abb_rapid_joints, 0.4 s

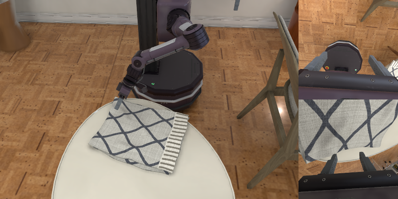R joints -39 121 -115 124 38 -17 -96, -218 -560 447, -44 -34 -83, 2 -93 36, 58. L joints 169 -2 -124 90 -49 79 -172, 372 -49 765, 0 0 -100, 0 -100 0, 110. Torso joints 215. Camera 86 -1522 1489, -10 69 -71, 99 11 -3
T_ROB_R: MoveAbsJ [-39.4,121.1,-115.2,124.1,37.6,-16.8,-95.6], vmax, fine, tool0;
T_ROB_R: g_MoveTo 58.3;
T_ROB_L: MoveAbsJ [168.6,-1.6,-123.8,89.8,-48.9,78.7,-172.5], vmax, fine, tool0;
T_ROB_L: g_MoveTo 110.0;
Set_torso [215.0];

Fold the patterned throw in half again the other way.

T_ROB_R: MoveAbsJ [-39.5,114.0,-115.0,102.1,37.9,0.7,-95.0], vmax, fine, tool0;
